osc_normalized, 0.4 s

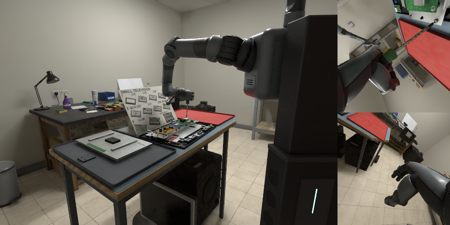R 470 -516 184, 0 0 -100, 84 54 0, 63, tips 16 7 123, 27 86 125, 6 86 125, -16 86 121. L 655 304 187, 89 -44 -14, 46 87 17, 0, tips 23 -35 95, 24 -40 69, 6 -38 65, -13 -37 59. Base. Camera -683 453 370, 98 1 -22, 1 -100 -1

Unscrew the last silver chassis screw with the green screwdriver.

[0.000, 0.000, 0.000, 0.000, 0.000, 0.000, -0.29, 0.000, 0.000, 0.000, 0.000, 0.000, 0.000, 0.000, 0.000, 0.000, 0.000, 0.000, 0.000, -0.016, -0.013, 0.000, 0.000, 0.000, -0.076, 1.00, 0.000, 0.000, 0.000, 0.000, 0.000, 0.000, 0.000, 0.000, 0.000, 0.000, 0.000, 0.000, 0.000, 0.000, 0.000]
